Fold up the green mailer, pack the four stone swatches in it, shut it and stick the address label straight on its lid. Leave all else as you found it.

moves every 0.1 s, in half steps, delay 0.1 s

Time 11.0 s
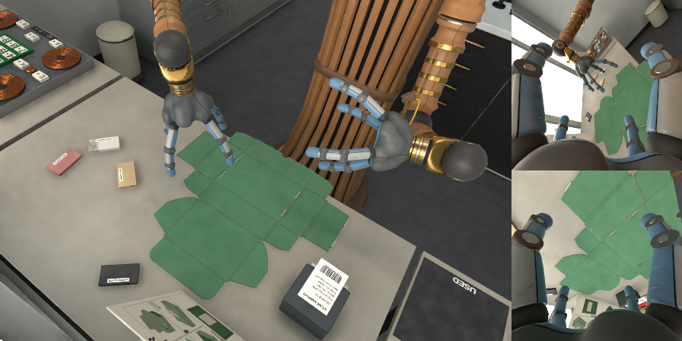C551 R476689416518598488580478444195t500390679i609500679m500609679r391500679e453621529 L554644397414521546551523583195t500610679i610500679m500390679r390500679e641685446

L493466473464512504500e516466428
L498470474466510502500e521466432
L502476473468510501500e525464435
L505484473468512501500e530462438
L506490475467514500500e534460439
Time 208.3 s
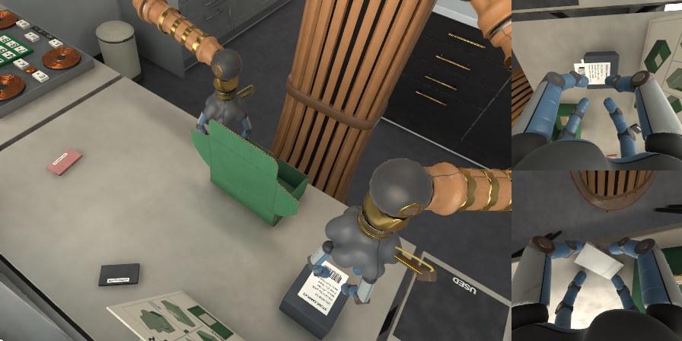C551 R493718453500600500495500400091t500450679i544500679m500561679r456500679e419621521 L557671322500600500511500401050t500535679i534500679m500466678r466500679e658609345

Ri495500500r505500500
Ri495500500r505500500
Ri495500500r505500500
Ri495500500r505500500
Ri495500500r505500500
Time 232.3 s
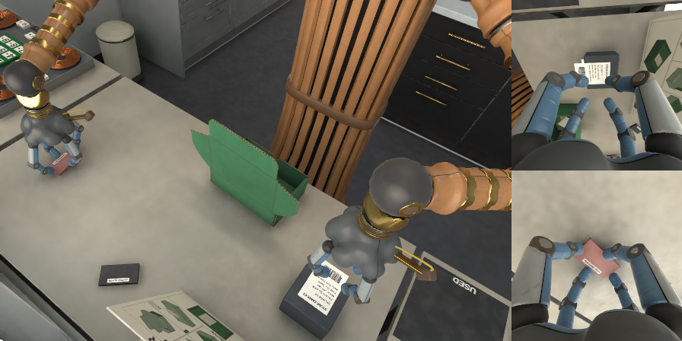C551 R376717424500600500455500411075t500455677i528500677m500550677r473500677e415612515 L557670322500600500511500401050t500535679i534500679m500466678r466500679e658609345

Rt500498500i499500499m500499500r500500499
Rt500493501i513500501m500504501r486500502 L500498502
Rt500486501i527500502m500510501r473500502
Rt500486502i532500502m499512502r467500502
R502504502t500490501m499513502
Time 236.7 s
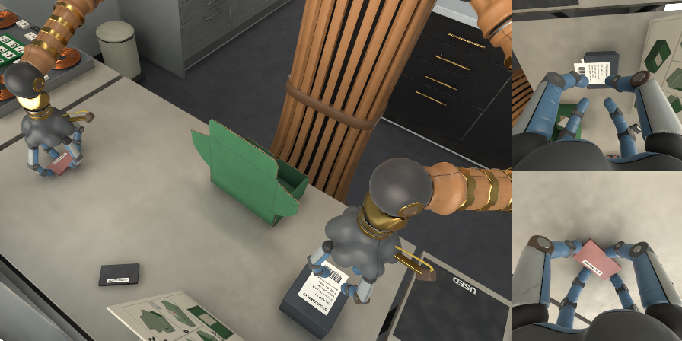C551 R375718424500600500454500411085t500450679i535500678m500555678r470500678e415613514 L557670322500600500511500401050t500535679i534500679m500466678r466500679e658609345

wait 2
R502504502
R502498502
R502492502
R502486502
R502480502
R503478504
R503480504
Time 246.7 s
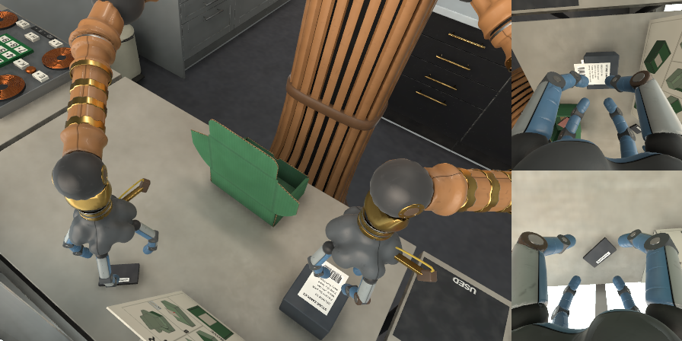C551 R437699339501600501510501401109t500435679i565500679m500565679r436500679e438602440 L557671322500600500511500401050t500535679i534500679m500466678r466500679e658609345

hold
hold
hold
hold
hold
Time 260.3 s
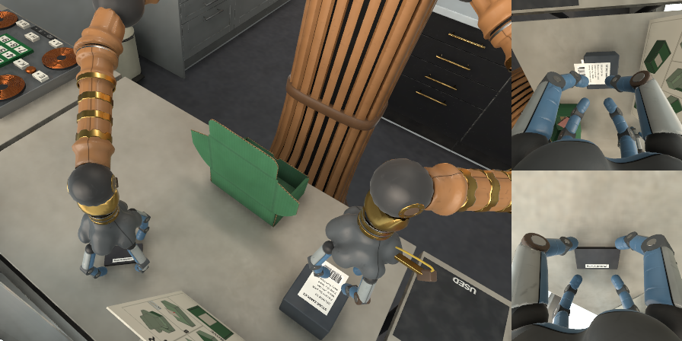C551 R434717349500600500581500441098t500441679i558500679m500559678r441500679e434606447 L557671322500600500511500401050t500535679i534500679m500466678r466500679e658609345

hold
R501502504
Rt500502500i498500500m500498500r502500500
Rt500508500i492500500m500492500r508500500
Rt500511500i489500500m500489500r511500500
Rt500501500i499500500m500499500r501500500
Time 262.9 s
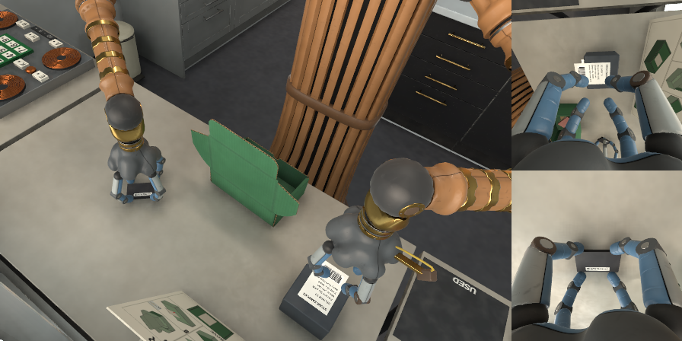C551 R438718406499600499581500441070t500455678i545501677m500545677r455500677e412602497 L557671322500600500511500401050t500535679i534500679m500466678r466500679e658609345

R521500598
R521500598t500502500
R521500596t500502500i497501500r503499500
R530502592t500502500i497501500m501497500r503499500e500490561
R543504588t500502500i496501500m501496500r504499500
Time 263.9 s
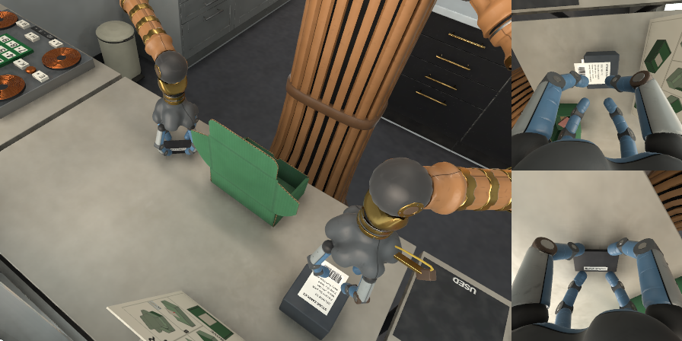C551 R461717446499600499581500441067t500456678i543499678m498543677r456500678e413604528 L557670322500600500511500401050t500535679i534500679m500466678r466500679e658609345

R568504517t500500501
R557502511m502501501
R543502505i501501501m502502501
R525502502
hold
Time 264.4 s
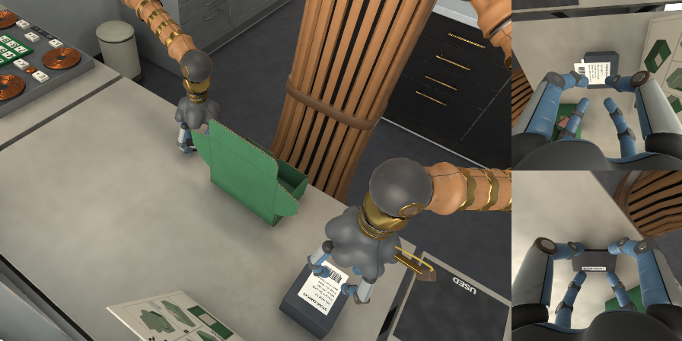C551 R474718448499600500581500441070t500455679i545499679m499545678r455500679e415610525 L557670322500600500511500401050t500535679i534500679m500466678r466500679e658609345

Rr500501500
hold
R503500504t500500499m501500500
R502496502t500500499i500501500m501500500r500499500
R502490502t500499500i501500500m500501500
R500482502t500498501r499499500
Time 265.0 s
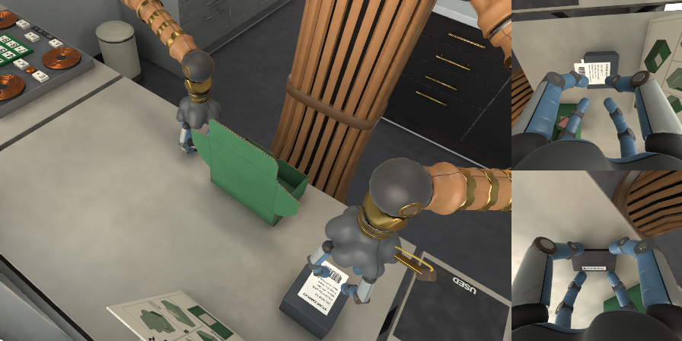C551 R474717448500600500581500441071t500455678i545499679m499545679r454500679e414609525 L557670322500600500511500401050t500535679i534500679m500466678r466500679e658609345

R498478502500494500500t500495501i505500500m500505500r496500500
R498484502500470500500t500491500i510500500m500510500r490500500
R498494502500446500500t500488500i513501500m501513500r487500500
R496498501500434500500
R496498501500432500500
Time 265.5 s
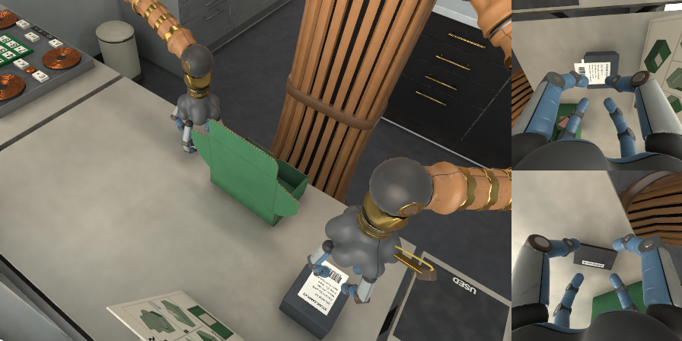C551 R474714448500600500596500472096t500442679i557500679m500558679r443500679e410599518 L557670322500600500511500401050t500535679i534500679m500466678r466500679e658609345

R496496503500432500500
R496496503500438500500i501500500
R496496503500462500500
hold
hold
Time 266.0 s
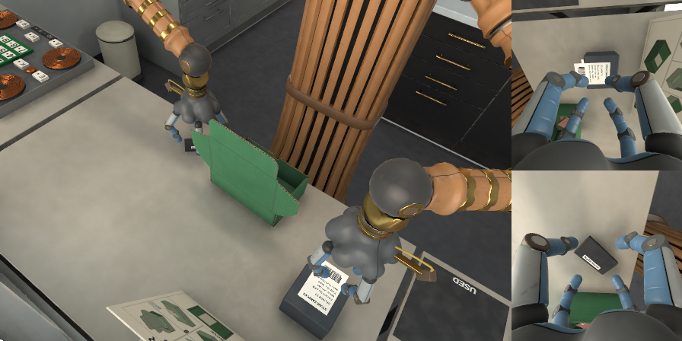C551 R472713448499600500599501516099t500441679i559500679m500560679r441500679e408588509 L557671322500600500511500401050t500535679i534500679m500466678r466500679e658609345

hold
R502512502
R502522502
R500522500
R500516500
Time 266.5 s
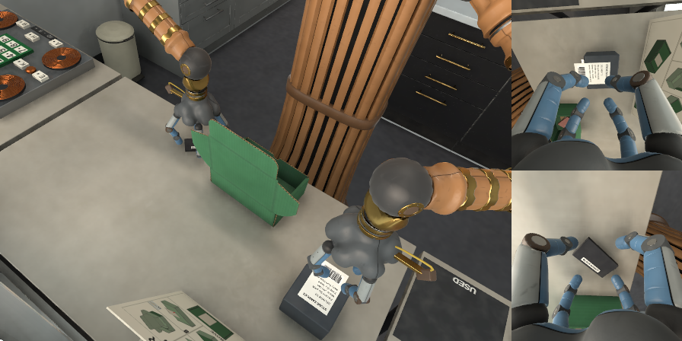C551 R472717448500600500599500515099t500441679i559500679m500560679r441500679e408590508 L557670322500600500511500401050t500535679i534500679m500466678r466500679e658609345

R500514500
R500512500
R500508500500500500500
Rt500505500i495500500m500495500r505500500
Ri495500500
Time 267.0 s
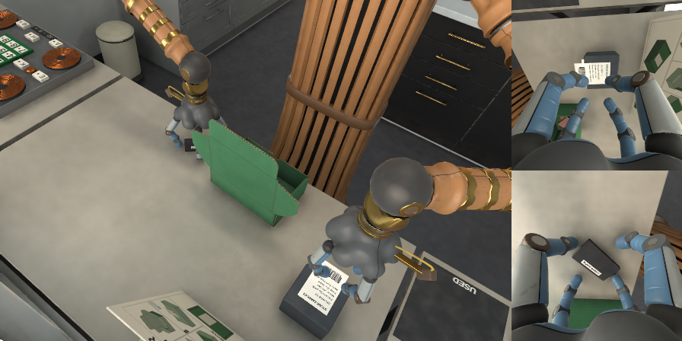C551 R472718448500600500599500515098t500442679i560500679m500559678r441500678e408591508 L557670322500600500511500401050t500535679i534500679m500466678r466500679e658609345

Rt500505499
Rt500506500m500496500
Rm500496500r505500500
Rt500504500i500500501m500496500
Rt500499500m500501500
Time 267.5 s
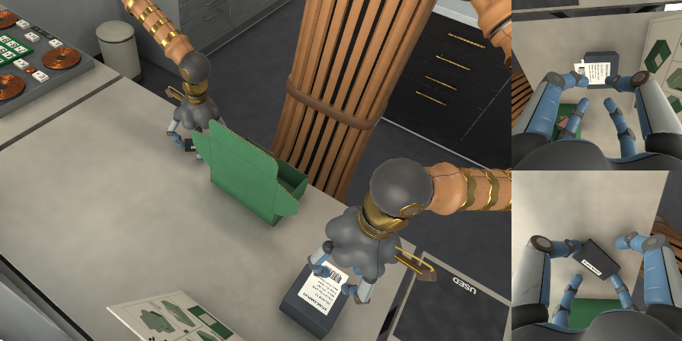C551 R472718448500600500599500515087t500448679i559500679m500555679r445500679e408592508 L557671322500600500511500401050t500535679i534500679m500466678r466500679e658609345

Ri501500500r505500500
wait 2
Rr505500500
hold
Rr505500500
Rr505500500
hold
R499510504r505500500
Rr505500500
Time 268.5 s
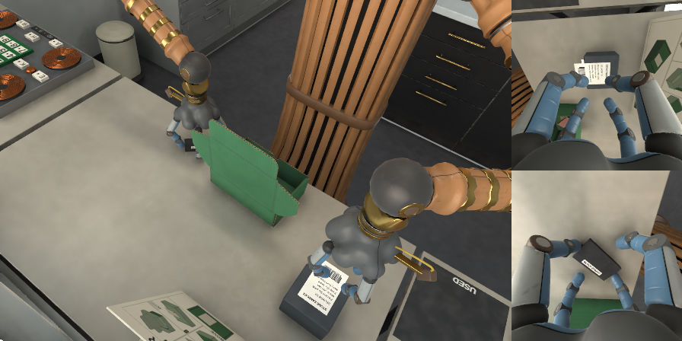C551 R472718448500600500599500515089t500447679i560500678m501556678r450500679e408592508 L557670322500600500511500401050t500535679i534500679m500466678r466500679e658609345

hold
Rr505500500
Rr505500500
Rr505500500
Rr505500500
Rr505500500
Rr505500500
Rt500501500r501500500
Rt500504499i495500500m499495500r505500499
Rt500507498i491500499m499491498r509500497
hold
Rt500506499i491500499m500491499r506500498
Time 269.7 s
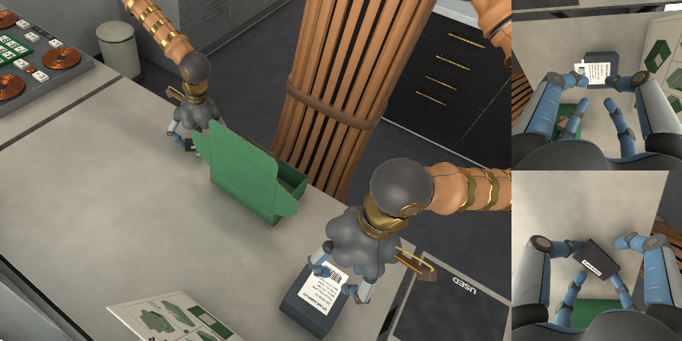C551 R472719448500600500599500515086t500449678i554500678m500555678r460500677e408592508 L557670322500600500511500401050t500535679i534500679m500466678r466500679e658609345

R500508502t500506499m500491499r503500500
Rm500490499
R500506502t500503499i499500500m500495499
R500504502t500500499i502500500m499500500r499500500
R502502502t500499500i503500500m500501500r498500500
Rt500498500i504500500m500502500r496500500
Rt500498500i504500500m500503500r496500500
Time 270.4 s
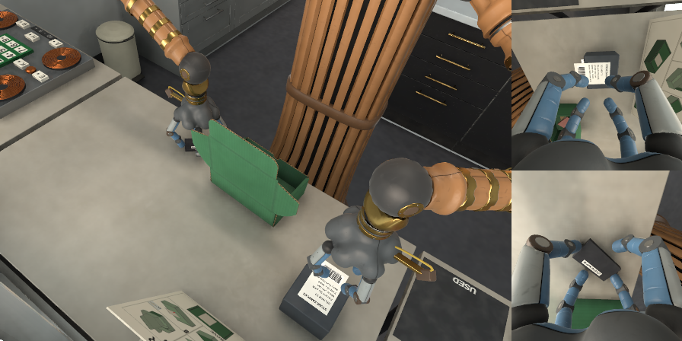C551 R472719448500600500599500515087t500448678i553500677m500555678r461500676e409592508 L557670322500600500511500401050t500535679i534500679m500466678r466500679e658609345

Rt500497500i504500500m500504500r496500500
Rt500493501i505500501m500508501r489500501
Rt500492501i505500502m499509502r485500502
Rt500502501i498500502m499498502r500500502
Rt500504500i497500501m500497501r502500501
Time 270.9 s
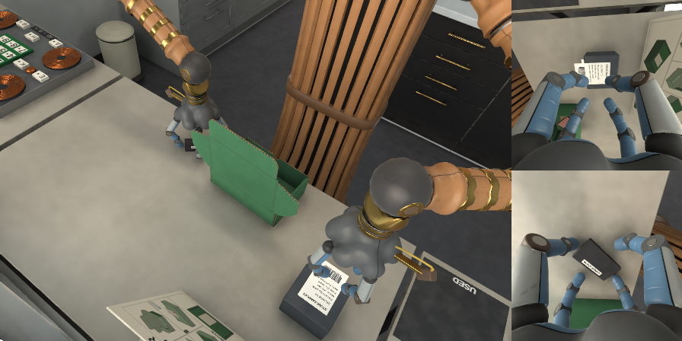C551 R473718448500600500599500515098t500442679i556500678m500560678r448500678e409592507 L557670322500600500511500401050t500535679i534500679m500466678r466500679e658609345

Rt500505500i496500501m500496501r504500501
Rt500505500i495500500m500495500r505500500
Rm500495500
Rt500499500i494500500m500495500r505500500
Rt500498500m500495500r505500500
Ri495501500m500499500r505500500
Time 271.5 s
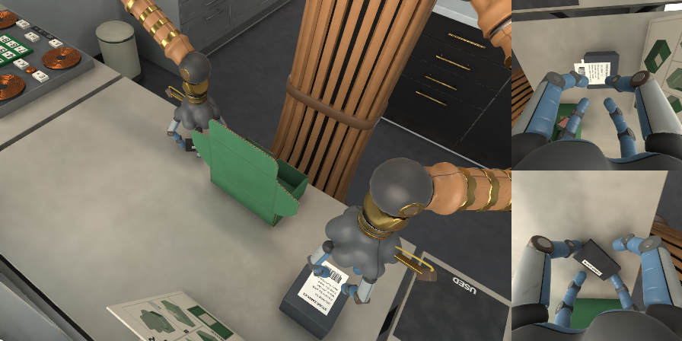C551 R473718448500600501599500515089t500448679i552499679m500556679r456500679e408592507 L557670322500600500511500401050t500535679i534500679m500466678r466500679e658609345

Ri494501500r505500500
Rr505500500
Ri494500500r505500500
Ri494500500r505500500
Ri494500500r505500500
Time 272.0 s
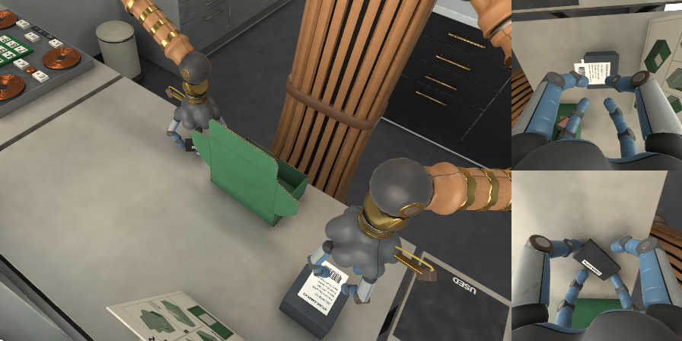C551 R473718448500600501599500515090t500447679i548500679m500557679r463500679e408592507 L557670322500600500511500401050t500535679i534500679m500466678r466500679e658609345

Ri494500500r505500500
Ri494500500r505500500
Ri494500500r505500500
Ri494500500r501500500
Ri494500500
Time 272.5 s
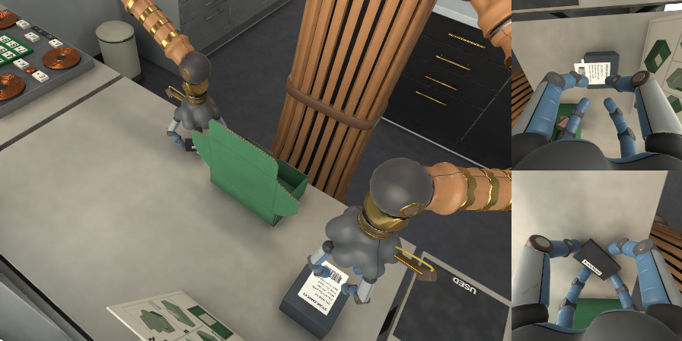C551 R473718448500600500599500515090t500447679i543500679m500557679r468500679e408592507 L557670322500600500511500401050t500535679i534500679m500466678r466500679e658609345

Ri494500500
R500506502i493500500
Ri493500499
Ri493500499
Ri493500499
Rt500501500i499500500m500499500r501500500
Rt500504499i494500498m500494499r506500498
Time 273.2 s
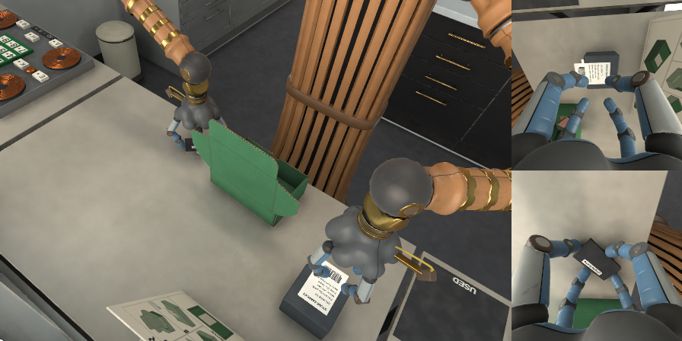C551 R473718448500600500599500515087t500448679i535500679m500555679r469500679e408592507 L557670322500600500511500401050t500535679i534500679m500466678r466500679e658609345

Rt500507498i490500496m500490498r510500496
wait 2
R500498502r508500497
R500490500
R502476500
R506464497500502500500i492500497
R511444492500504500500
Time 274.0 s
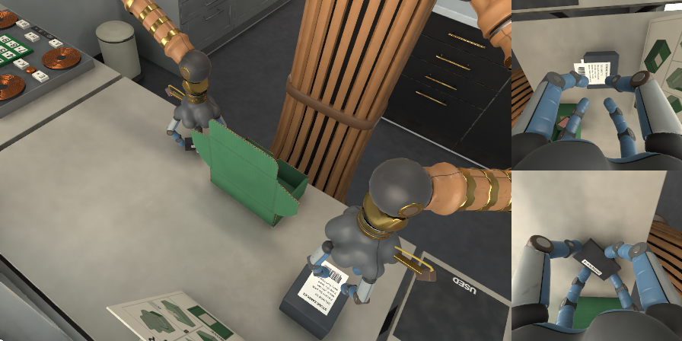C551 R473715447500600500599500515085t500449678i534500678m500554678r469500678e408589507 L557670322500600500511500401050t500535679i534500679m500466678r466500679e658609345

R520428486500506500500
R538422475
R554426462500502500500
R568446448
R578470436
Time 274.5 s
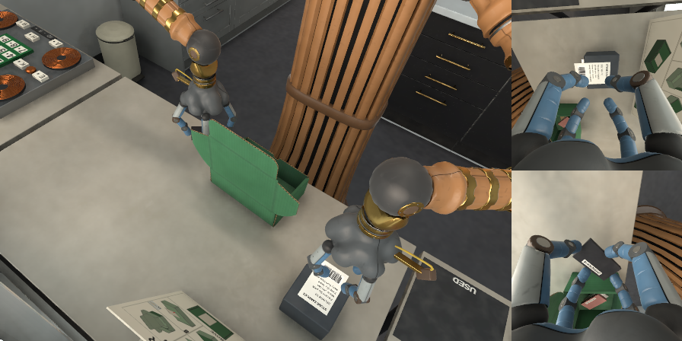C551 R482696440500600500599500511085t500449678i534500678m500554678r469500678e408583496 L557670322500600500511500401050t500535679i534500679m500466678r466500679e658609345

R585490431
R585500431
R586504433
R582504433e551534394
R571518441e552534410
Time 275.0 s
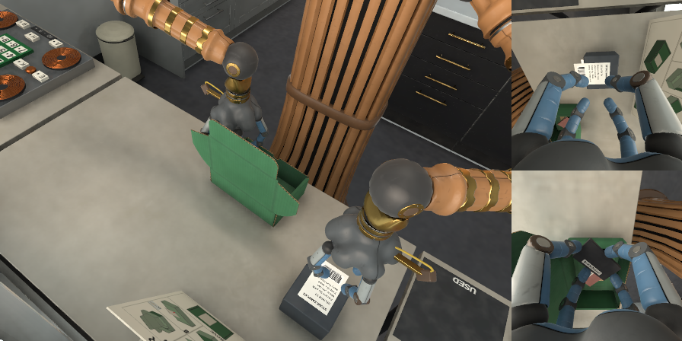C551 R506695421500600501599500511085t500449678i534500678m500554678r469500678e419595464 L557671322500600500511500401050t500535679i534500679m500466678r466500679e658609345

R561532451e551540428
R548542463
R536542472
R522538484
R510532496
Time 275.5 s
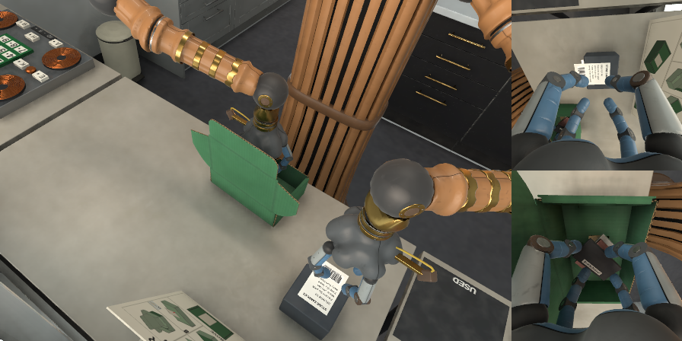C551 R520705409500600501599500511085t500449678i534500678m500554678r469500678e430605451 L557671322500600500511500401050t500535679i534500679m500466678r466500679e658609345

R500526502
R501520504
hold
hold
hold
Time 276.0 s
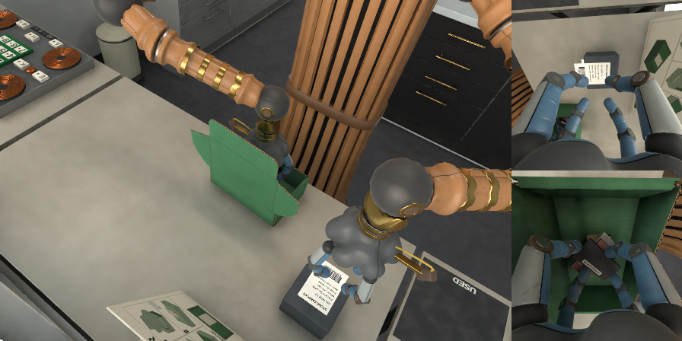C551 R521710408500600500599500511085t500449678i534500678m500554678r469500678e431608451 L557671322500600500511500401050t500535679i534500679m500466678r466500679e658609345

hold
hold
hold
R496500503
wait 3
Rt500502499i496500498m500496499r504500498
Rt500499500i499500500m500499500r501500500
Ri501500500m500501500r499500500
Rt500499500i502500500m500502500r498500500
Rt500498500i502500500m500502500r498500500
Rt500497500i503500500m500503500r497500500
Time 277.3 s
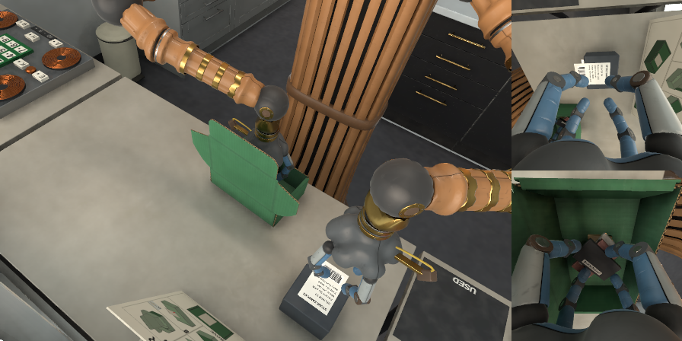C551 R520710408500600500599500511090t500447678i536500678m500557679r467500679e431608451 L557671322500600500511500401050t500535679i534500679m500466678r466500679e658609345

R501500504t500491500i515500500m500508500r486500500
Rt500489500i527500499m500510500r473500499
Rt500493500i530500499m500507500r466500498
Rt500499500i515500500m500502500r470500498
Rt500502501i502500501m500498500r490500500
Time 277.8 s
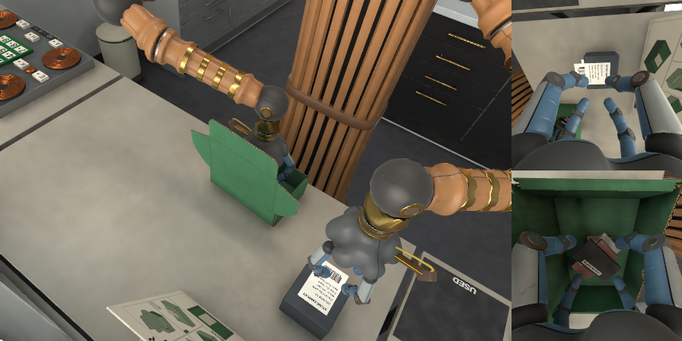C551 R520710408500600500599500511109t500437678i564500678m500565679r435500677e431608451 L557671322500600500511500401050t500535679i534500679m500466678r466500679e658609345

Rt500503500i496500501m500497500r504500501
Rt500502500m500496500r509500502
Ri498500500m500496500
hold
hold
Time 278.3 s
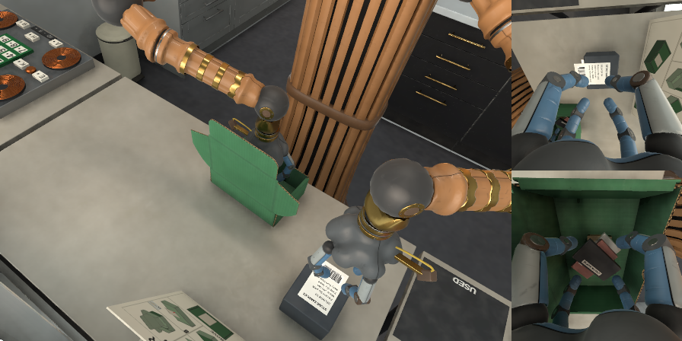C551 R520710408500600500599500511101t500440679i560500679m500561679r439500679e431608451 L557671322500600500511500401050t500535679i534500679m500466678r466500679e658609345

R497482507r501500500
R494452511
R487430520500502500500
R481422532500504500500e471450519
R474430537500510500500t500501500i498500500m500498500r502500500
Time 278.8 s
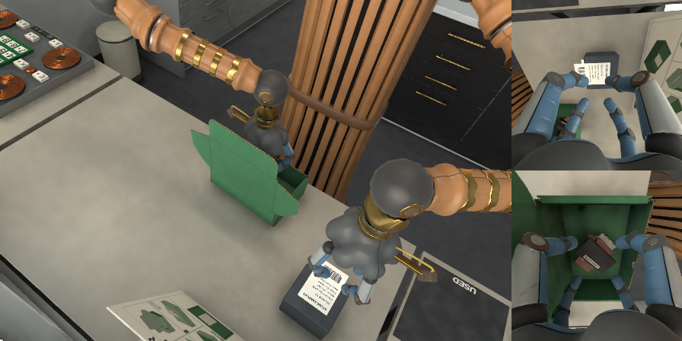C551 R518697412500600499600500510101t500440679i560500679m500560679r440500679e426600454 L557671322500600500511500401050t500535679i534500679m500466678r466500679e658609345

R470452540502520500500t500505500i493500499m500493499r507500499
R468472538502528500500t500501500i499500500m500499500r501500500
R466482536500534500500t500505499i493500499m500493499r507500499
R467488534500536500500t500501500i500500501m500500501r500500501
R470490536502536502500t500503500i496500500m500496500r504500500
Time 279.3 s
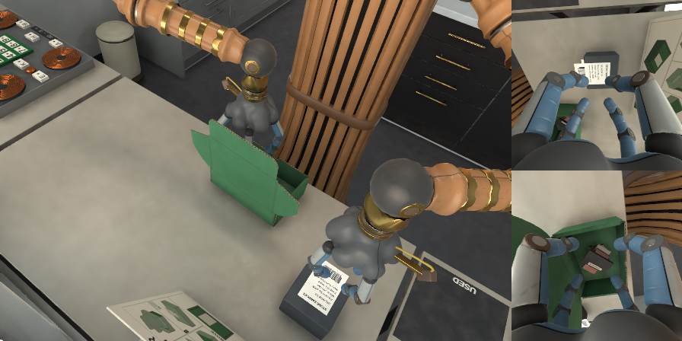C551 R509689421500600499599500483090t500444678i554500678m500555678r446500678e418598469 L557671322500600500511500401050t500535679i534500679m500466678r466500679e658609345

R472490535502536502500t500500501i501500501m500501501r499500501
R471490533500534500500
R474490529500530500500t500500501i501500500m500501500r499500500
R480492524500524500500t500501500
R486496515500514500500
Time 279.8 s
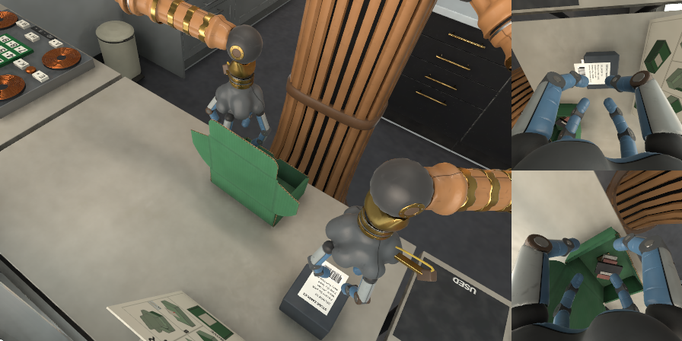C551 R502686429500600500589500454090t500445679i555500679m500555679r445500679e414599483 L557670322500600500511500401050t500535679i534500679m500466678r466500679e658609345

hold
hold
hold
R501498504
R501498504
